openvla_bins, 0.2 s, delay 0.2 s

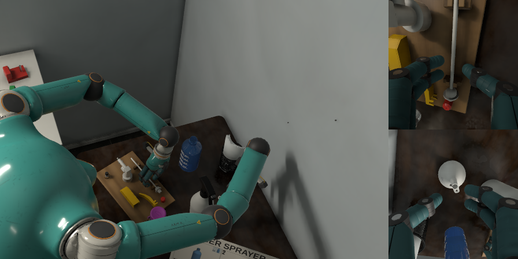R 152 199 1706, -19 59 78, -69 49 -53, 31, tips 0 -25 146, 12 24 147, -12 24 147. L -157 180 1792, -30 67 68, 70 -32 63, 25, tips 0 21 145, 12 -21 146, -12 -21 147. Base. Camera 2300, 11 -56 -82

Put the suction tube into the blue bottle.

128 128 128 128 128 128 63 128 128 128 128 128 128 128 128 128 128 128 128 128 128 128 26 128 126 128 128 130 128 128 130 128 128 128 128
